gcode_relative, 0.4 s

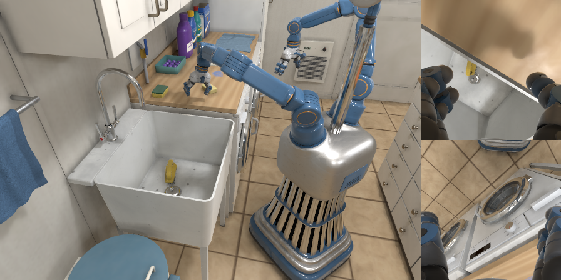R 398 -99 1041, 0 0 -100, 0 100 0, 115, tips 0 -72 116, 15 70 117, -15 70 117. L 540 393 980, 13 19 -97, -22 -95 -22, 80, tips 0 52 116, 15 -51 117, -15 -51 117. Camera -598 1019 1650, 68 -42 -61, -53 -85 -1

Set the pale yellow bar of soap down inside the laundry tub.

T2 G91 G1 X54.7 Y-72.0 Z19.3 A-6.0 B4.4 C6.1 S77.2
T2 M100 (thumb) 0.0 -1.2 0.0
T2 M100 (middle) 0.0 1.6 0.0
